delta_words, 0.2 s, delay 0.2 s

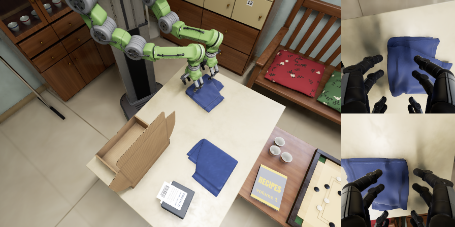R 106 917 744, 1 100 1, -68 0 73, 63, tips 18 -40 147, 18 39 147, -18 39 147, -18 -39 147. L 201 916 835, -1 100 -1, 68 0 -73, 63, tips 19 39 147, 18 -39 147, -18 -39 147, -18 39 147. Base. Camera 995, -2 86 51, 100 2 0

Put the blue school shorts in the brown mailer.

R left 4 down 22 away 4 tipnear 3 tipright 2 close 1t500500500i500500500m500500500r500500500 L left 5 down 22 away 3 tipnear 3 tipright 3t500500500i500500500m500500500r500501500 B500500500
